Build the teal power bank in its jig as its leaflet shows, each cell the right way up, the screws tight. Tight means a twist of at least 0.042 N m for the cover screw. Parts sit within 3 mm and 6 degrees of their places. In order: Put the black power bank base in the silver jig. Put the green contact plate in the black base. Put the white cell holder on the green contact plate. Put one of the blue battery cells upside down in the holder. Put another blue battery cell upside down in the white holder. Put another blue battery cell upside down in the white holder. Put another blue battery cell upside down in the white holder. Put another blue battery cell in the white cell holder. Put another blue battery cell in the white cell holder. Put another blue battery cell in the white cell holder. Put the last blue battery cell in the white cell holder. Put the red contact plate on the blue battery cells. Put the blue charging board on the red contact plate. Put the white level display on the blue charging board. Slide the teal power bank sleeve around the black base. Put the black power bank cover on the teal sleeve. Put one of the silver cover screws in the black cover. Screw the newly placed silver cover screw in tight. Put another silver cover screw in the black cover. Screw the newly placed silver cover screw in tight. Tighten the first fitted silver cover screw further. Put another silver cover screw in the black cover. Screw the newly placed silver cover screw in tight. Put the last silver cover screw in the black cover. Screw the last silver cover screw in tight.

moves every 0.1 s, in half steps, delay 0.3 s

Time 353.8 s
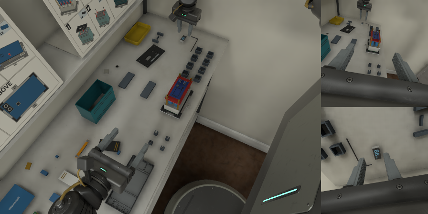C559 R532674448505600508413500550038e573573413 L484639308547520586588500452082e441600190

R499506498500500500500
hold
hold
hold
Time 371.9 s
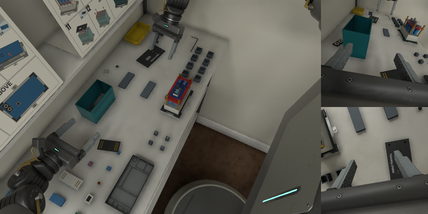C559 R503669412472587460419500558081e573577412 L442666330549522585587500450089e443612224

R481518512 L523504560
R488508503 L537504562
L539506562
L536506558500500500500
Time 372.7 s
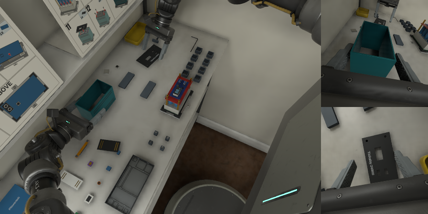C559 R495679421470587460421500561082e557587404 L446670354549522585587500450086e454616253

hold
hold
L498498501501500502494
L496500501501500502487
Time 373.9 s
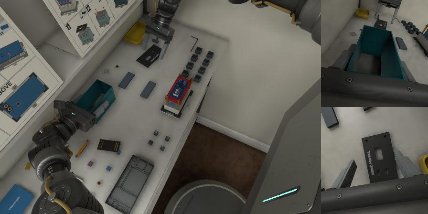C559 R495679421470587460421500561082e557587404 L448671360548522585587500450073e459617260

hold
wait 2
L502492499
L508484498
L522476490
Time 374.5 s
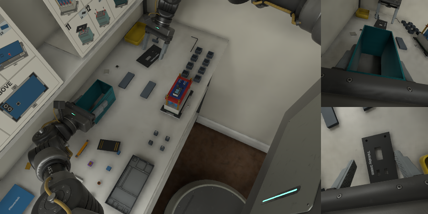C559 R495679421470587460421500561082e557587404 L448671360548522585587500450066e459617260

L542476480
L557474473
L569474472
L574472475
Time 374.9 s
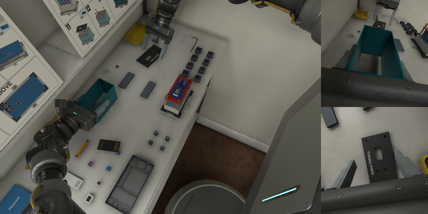C559 R495679421470587460421500561082e557587404 L451668359548522585587500451066e455615254

L573470479
L566458485502500499500
L559446489502498499500
L554440491
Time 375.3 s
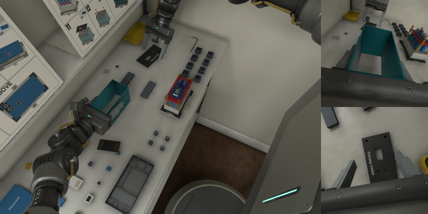C559 R495679421470587460421500561082e557587404 L465663354548522585587500451066e447614240

L552438493500498500500
L555438495500498500500
L555444497499498498500
L562456505501498498500
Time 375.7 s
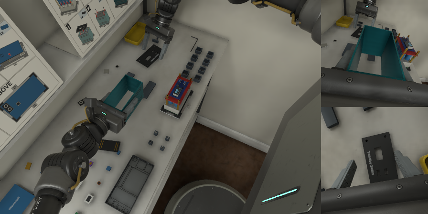C559 R495679421470587460421500561082e557587404 L477652351547522586588501452066e444611233

L569470516
L576486524
L577496530
L576502534
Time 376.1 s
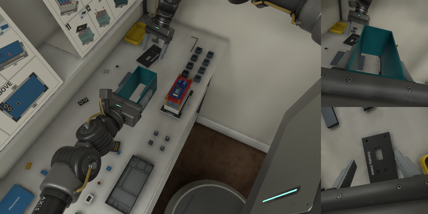C559 R495679421470587460421500561082e557587404 L489642352545522587589500454066e443609232

L575500535
L572500533
L571504531
L563510530
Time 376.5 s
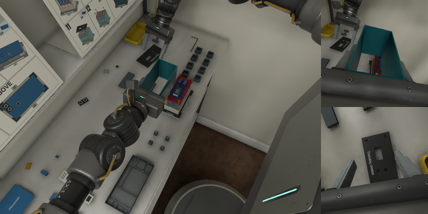C559 R495679421470587460421500561082e557587404 L505641358545521587589500454066e447613240

L551514527e530514539
L532516518
L519516509
hold
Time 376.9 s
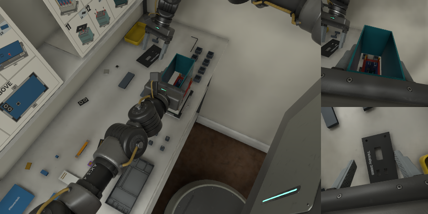C559 R495679421470587460421500561082e557587404 L519642365545521587589500454066e454618251

hold
hold
hold
hold
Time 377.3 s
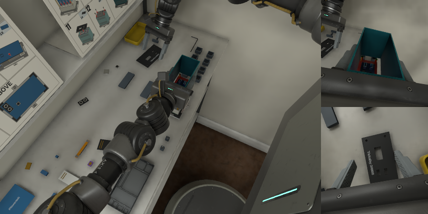C559 R495679421470587460421500561082e557587404 L523645367545522587589500454066e458620254

L498500501502500499500
L496500499504500499500
L496500499504498499500
L496502499504498499500
L499504498
L499506498502500499500
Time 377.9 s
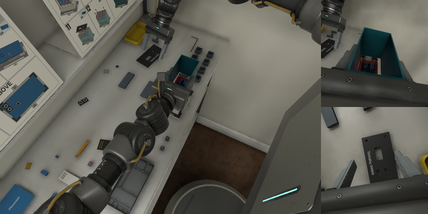C559 R495679421470587460421500561082e557587404 L522645367545520587589500454066e458620254

L499508498
L499510498
L502510499
L502508499
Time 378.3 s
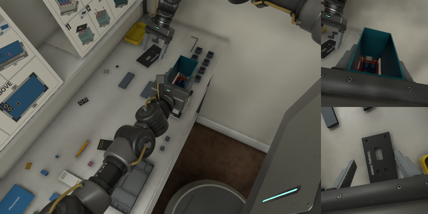C559 R495679421470587460421500561082e557587404 L522646367545519588589501455066e458621253

L500506500
L500504500
hold
hold
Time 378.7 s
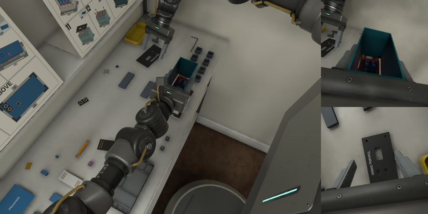C559 R495679421470587460421500561082e557587404 L522648367545518588589501455066e459623253

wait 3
L500500500499500498500
hold
L500502500
hold
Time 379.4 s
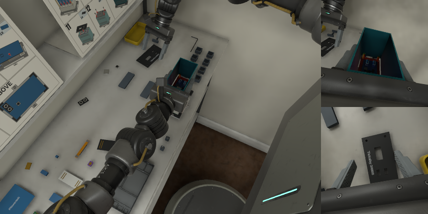C559 R495679421470587460421500561082e557587404 L522648367545518588589501455066e459623253

L500504500
L499504498
L499504498
L499504498
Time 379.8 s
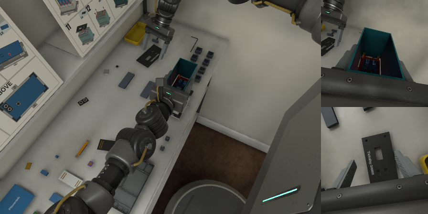C559 R495679421470587460421500561082e557587404 L522649367545518588589500455066e460623253

L502506499
L502508499
L502510499
L500510500
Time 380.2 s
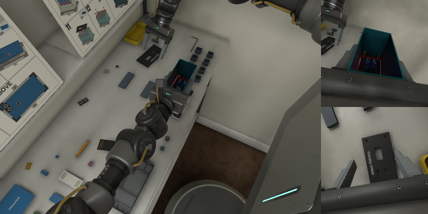C559 R495679421470587460421500561082e557587404 L522650367545518588589500455066e460624253

L500510500
L500512500
L500512500
L500510500
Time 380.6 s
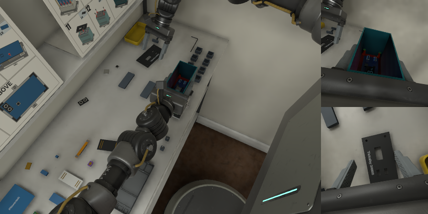C559 R495679421470587460421500561082e557587404 L522652367545518588589500455066e461625253

L500510500
L499512498
L499512498
L499510498
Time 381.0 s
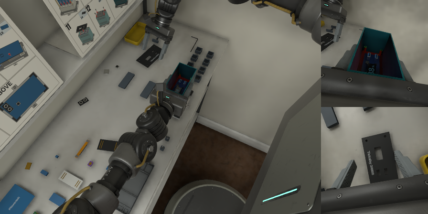C559 R495679421470587460421500561082e557587404 L522655367545518588589500455066e462626253

L502510499
L502512499
L500512500
L500512500
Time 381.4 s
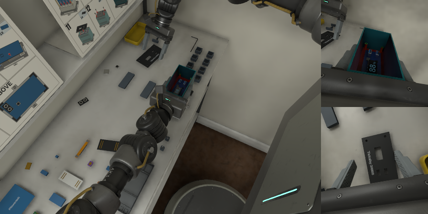C559 R495679421470587460421500561082e557587404 L522658367545518588589500455066e463627252

L500510500
L499510498
L499512498
L499512498
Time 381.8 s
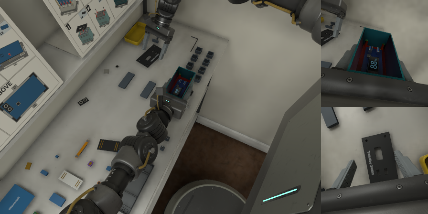C559 R495679421470587460421500561082e557587404 L522660367545518588589500454066e464628252

L500510500
L500510500
L500510500
L500510500
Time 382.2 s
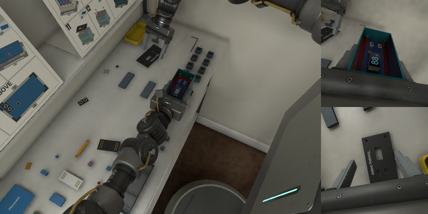C559 R495679421470587460421500561082e557587404 L522663367545518588589500455066e465629252

L500512500
L499512498
L499512498
L500510500
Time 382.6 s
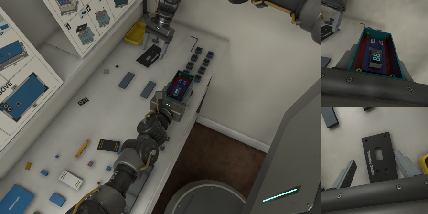C559 R495679421470587460421500561082e557587404 L522665367545518588589500455066e466630252

L502508499
L500498500500500500500
hold
hold
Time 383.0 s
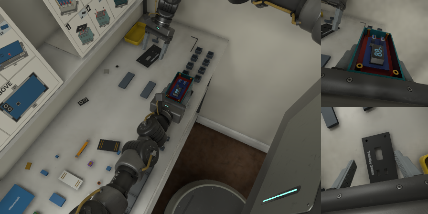C559 R495679421470587460421500561082e557587404 L522667367545518588589500455066e467631252

hold
hold
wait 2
L501500498
hold
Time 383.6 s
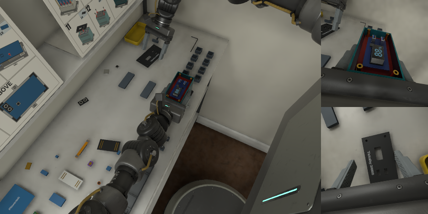C559 R495679421470587460421500561082e557587404 L521667367545518588589500455066e467631252

L501500498
L502498499
hold
L502498499
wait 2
L500500500500500500518
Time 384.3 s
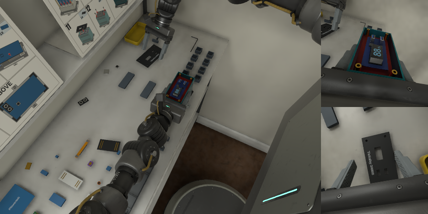C559 R495679421470587460421500561082e557587404 L522667367545518588589500455066e467631252

hold
hold
hold
hold
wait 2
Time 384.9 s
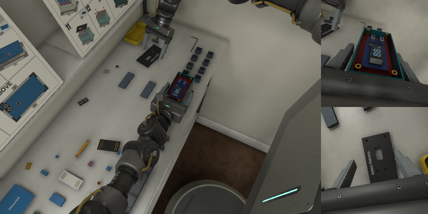C559 R495679421470587460421500561082e557587404 L522667367545518588589500455084e467631252

hold
L497500490
R498500501 L492498479
R497500503 L481498462
R495502504 L472496448
R492504502 L466496433
R492504500 L464492425
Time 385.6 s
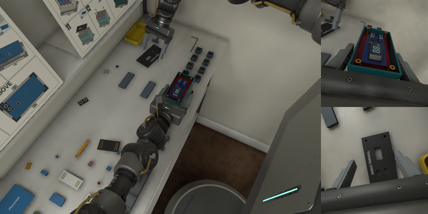C559 R495679421469587460421500561082e557587404 L521667365545518588589500455084e466631250

R492502502 L462490426
R495502504 L460488426501502498500
R495506504 L460484426
R496508501500500500503 L458480425502502499500
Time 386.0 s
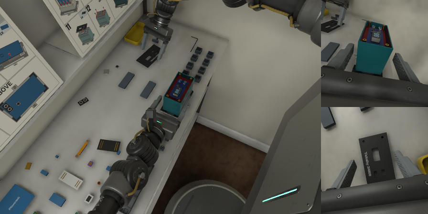C559 R494679422470587460421500561082e554589402 L514666350544518588589500455084e459630238

R498508501 L457478423504502499500
R500510500500500500497 L458476425
R502510499 L458476427e475464428
R500508500 L460478426502500499500
